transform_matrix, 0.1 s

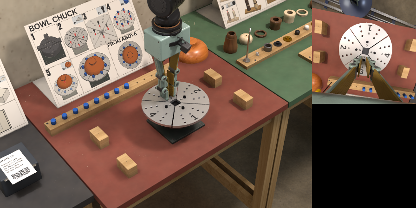R 614 353 120, 0 0 -100, -21 98 0, 16. Camera -531 977 1192, 67 -34 -65, -47 -88 -3
matrix: -0.978 -0.209 -0.004 0.614 -0.209 0.978 0.002 0.353 0.004 0.002 -1.000 0.120; gripper: 0.016

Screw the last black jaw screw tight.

matrix: -0.842 -0.539 0.000 0.614 -0.539 0.842 0.008 0.353 -0.004 0.007 -1.000 0.120
